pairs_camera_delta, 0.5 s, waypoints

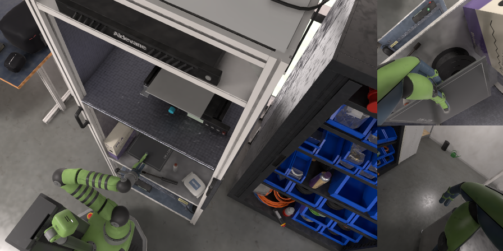R -216 641 1269, -7 44 90, 88 45 -15, 118, tips 15 -28 141, 23 110 144, 6 110 144. L -247 174 1797, 50 -78 39, 8 -40 -91, 10, tips 15 -30 147, 23 -54 144, 6 -54 145. Camera 1891, 7 -44 -90

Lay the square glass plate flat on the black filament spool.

R: position x=+1 y=+1 z=+0 | L: position x=-33 y=+6 z=+66 rotation rx=-6.0 ry=-3.6 rz=+0.8 grip=-10 thumb thumb_x=+1 thumb_y=-10 thumb_z=+0 index index_x=-2 index_y=+10 index_z=-4 middle middle_x=+0 middle_y=+7 middle_z=-2
